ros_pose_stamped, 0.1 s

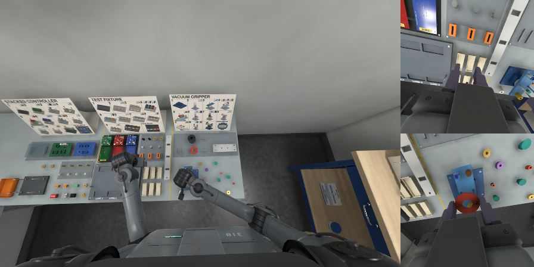R 212 75 144, 0 0 -100, -1 -100 0, 57. L 299 348 157, 0 0 -100, 0 -100 0, 34. Base. Camera 212 -2 980, 31 -1 -95, -3 -100 0
right_pose: {position: {x: 0.2123, y: 0.0754, z: 0.1439}, orientation: {x: -1.000, y: 0.007, z: 0.000, w: 0.000}}
right_gripper: {position: 0.0566}
left_pose: {position: {x: 0.2992, y: 0.3484, z: 0.1575}, orientation: {x: 1.000, y: 0.002, z: 0.002, w: 0.002}}
left_gripper: {position: 0.0342}
base: {forward: 0.0000, left: 0.0000, turn_left: 0.000}

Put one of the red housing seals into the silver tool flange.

right_pose: {position: {x: 0.2118, y: 0.0753, z: 0.1302}, orientation: {x: -1.000, y: 0.007, z: 0.001, w: 0.000}}
right_gripper: {position: 0.0464}
left_pose: {position: {x: 0.2992, y: 0.3484, z: 0.1575}, orientation: {x: 1.000, y: 0.002, z: 0.002, w: 0.001}}
base: {forward: 0.0001, left: -0.0001, turn_left: 0.000}
